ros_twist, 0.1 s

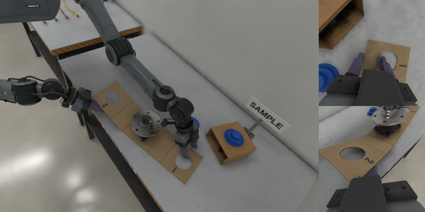R 443 219 31, 28 78 -56, 94 -34 0, 0. L 741 496 17, 41 21 -88, 46 -89 0, 52. Base. Camera 954 156 710, -52 35 -78, 40 91 14

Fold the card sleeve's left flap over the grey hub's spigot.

right_twist: {linear: {x: 0.000, y: 0.000, z: 0.000}, angular: {x: 0.00, y: 0.00, z: 0.00}}
right_gripper: {position: 0.000}
left_twist: {linear: {x: 0.000, y: 0.000, z: 0.000}, angular: {x: 0.00, y: 0.00, z: 0.00}}
left_gripper: {position: 0.050}
cmd_vel: {linear: {x: 0.000, y: 0.000}, angular: {z: 0.00}}
